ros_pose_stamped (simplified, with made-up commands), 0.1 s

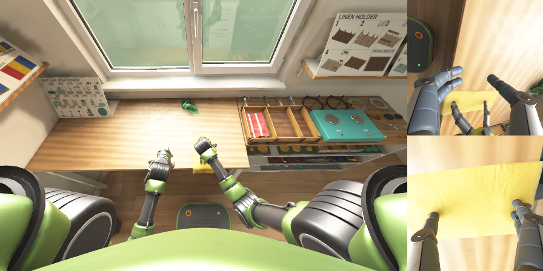R 493 4 796, 0 0 -100, -100 0 0, 126, tips 0 -76 146, 12 74 147, -12 73 147. L 414 199 878, 33 -3 -94, 92 23 32, 44, tips 0 31 145, 12 -30 147, -12 -30 146. Base. Head 0 58. Camera 100 1 1645, 53 0 -85, 0 -100 0
right_pose: {position: {x: 0.4929, y: 0.0039, z: 0.7960}, orientation: {x: -0.707, y: 0.707, z: 0.002, w: 0.000}}
right_gripper: {position: 0.1261}
right_thumb: {thumb_x: 0.0000, thumb_y: -0.0762, thumb_z: 0.1456}
right_index: {index_x: 0.0115, index_y: 0.0737, index_z: 0.1467}
right_middle: {middle_x: -0.0115, middle_y: 0.0735, middle_z: 0.1467}
left_pose: {position: {x: 0.4143, y: 0.1990, z: 0.8778}, orientation: {x: 0.614, y: 0.771, z: 0.093, w: 0.142}}
left_gripper: {position: 0.0439}
left_thumb: {thumb_x: 0.0000, thumb_y: 0.0309, thumb_z: 0.1454}
left_index: {index_x: 0.0115, index_y: -0.0300, index_z: 0.1466}
left_middle: {middle_x: -0.0115, middle_y: -0.0301, middle_z: 0.1464}
base: {forward: 0.0000, left: 0.0000, turn_left: 0.000}
head: {pan: -0.001, tilt: 1.013}

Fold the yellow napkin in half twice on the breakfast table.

right_pose: {position: {x: 0.4754, y: 0.0032, z: 0.7925}, orientation: {x: -0.707, y: 0.707, z: 0.004, w: -0.004}}
right_thumb: {thumb_x: 0.0000, thumb_y: -0.0728, thumb_z: 0.1470}
right_index: {index_x: 0.0115, index_y: 0.0735, index_z: 0.1467}
right_middle: {middle_x: -0.0115, middle_y: 0.0731, middle_z: 0.1466}
left_pose: {position: {x: 0.4143, y: 0.1990, z: 0.8777}, orientation: {x: 0.614, y: 0.771, z: 0.093, w: 0.142}}
left_gripper: {position: 0.0441}
left_thumb: {thumb_x: 0.0000, thumb_y: 0.0317, thumb_z: 0.1452}
left_index: {index_x: 0.0115, index_y: -0.0307, index_z: 0.1468}
left_middle: {middle_x: -0.0115, middle_y: -0.0301, middle_z: 0.1463}
